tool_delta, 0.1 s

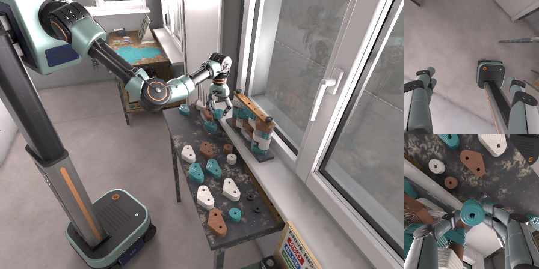R 76 605 926, 3 100 1, -88 2 48, 36, tips 0 -27 145, 12 26 147, -12 26 146. L -621 605 1413, 0 100 0, 78 0 -62, 126, tips 0 75 145, 12 -74 147, -12 -74 147. Base. Camera 782, 0 62 78, 100 0 0

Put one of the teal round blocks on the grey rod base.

R489517459500500499486t500516495i500487497m500489497 L500500500 B500500500
